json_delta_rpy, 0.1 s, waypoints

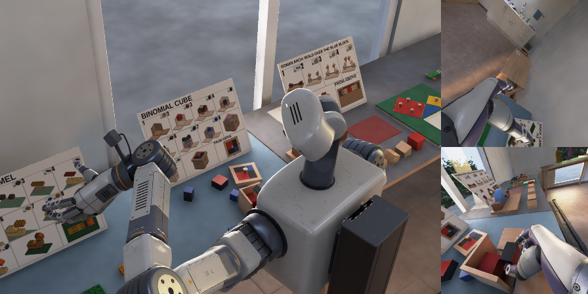R 418 -289 787, 73 -23 -65, -30 -95 0, 26, tips 15 17 124, 15 72 125, 7 45 63, -10 43 56, -22 41 51. L 403 438 1355, 93 16 -34, 28 -89 35, 96, tips 15 12 123, 21 -106 124, 4 -106 125, -13 -107 122, -28 -104 102. Base. Camera -484 860 2225, 54 -55 -63, -71 -71 1

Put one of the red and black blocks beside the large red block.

{"right": {"position": {"x": 4.1, "y": -0.3, "z": -6.7}, "rotation": {"roll": -0.4, "pitch": -0.3, "yaw": 0.0}, "grip": 0.11, "thumb": {"thumb_x": 1.1, "thumb_y": 16.7, "thumb_z": -2.8}, "index": {"index_x": 2.0, "index_y": -17.3, "index_z": -4.0}, "middle": {"middle_x": 0.0, "middle_y": 0.0, "middle_z": -0.1}, "ring": {"ring_x": -0.1, "ring_y": 0.3, "ring_z": -0.1}, "little": {"little_x": 0.4, "little_y": 0.0, "little_z": -0.1}}, "left": {"position": {"x": 0.0, "y": 0.1, "z": -0.8}}, "base": {"forward": 0.1, "left": 0.4, "turn_left": 0.0}}
